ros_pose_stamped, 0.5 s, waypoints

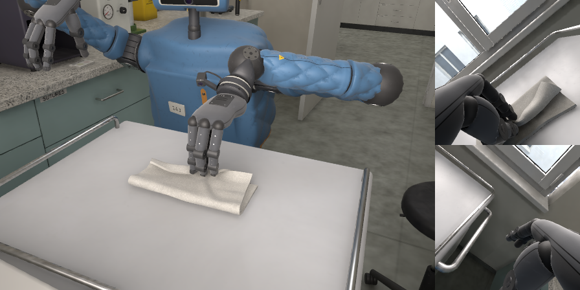R 555 -100 1066, 0 0 -100, 100 0 0, 96, tips 17 -13 122, 29 106 124, 6 107 125, -18 107 121. L 639 289 947, 38 2 -93, -93 -5 -38, 1, tips 16 -34 124, 24 -53 126, 6 -51 125, -13 -48 121. Camera 1128 570 1282, -79 -40 -46, -46 89 2
right_pose: {position: {x: 0.5546, y: -0.1004, z: 1.0663}, orientation: {x: -0.707, y: -0.707, z: 0.001, w: 0.000}}
right_gripper: {position: 0.0960}
right_thumb: {thumb_x: 0.0168, thumb_y: -0.0127, thumb_z: 0.1219}
right_index: {index_x: 0.0291, index_y: 0.1059, index_z: 0.1235}
right_middle: {middle_x: 0.0056, middle_y: 0.1070, middle_z: 0.1246}
right_ring: {ring_x: -0.0180, ring_y: 0.1068, ring_z: 0.1211}
left_pose: {position: {x: 0.6395, y: 0.2891, z: 0.9467}, orientation: {x: -0.711, y: 0.676, z: -0.132, w: 0.138}}
left_gripper: {position: 0.0006}
left_thumb: {thumb_x: 0.0164, thumb_y: -0.0344, thumb_z: 0.1240}
left_index: {index_x: 0.0239, index_y: -0.0525, index_z: 0.1255}
left_middle: {middle_x: 0.0056, middle_y: -0.0505, middle_z: 0.1255}
left_ring: {ring_x: -0.0127, ring_y: -0.0481, ring_z: 0.1214}

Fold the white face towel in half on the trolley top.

right_pose: {position: {x: 0.5546, y: -0.1010, z: 1.0656}, orientation: {x: -0.707, y: -0.707, z: 0.001, w: 0.000}}
left_pose: {position: {x: 0.6353, y: 0.2887, z: 0.9618}, orientation: {x: -0.708, y: 0.681, z: -0.129, w: 0.136}}
left_gripper: {position: 0.0423}
left_thumb: {thumb_x: 0.0166, thumb_y: -0.0172, thumb_z: 0.1239}
left_index: {index_x: 0.0263, index_y: -0.0765, index_z: 0.1247}
left_middle: {middle_x: 0.0056, middle_y: -0.0764, middle_z: 0.1248}
left_ring: {ring_x: -0.0152, ring_y: -0.0738, ring_z: 0.1211}
